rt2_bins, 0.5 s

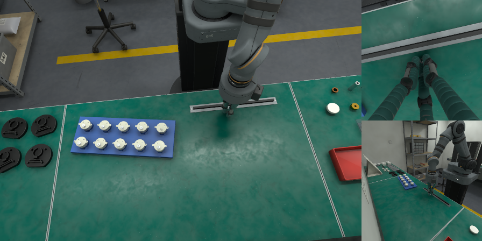R 414 11 821, 0 0 -100, -49 87 0, 9. Base. Camera 754 -163 1528, -42 0 -91, 10 99 -4

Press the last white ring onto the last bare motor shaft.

0 135 91 170 128 128 128 242 128 128 128
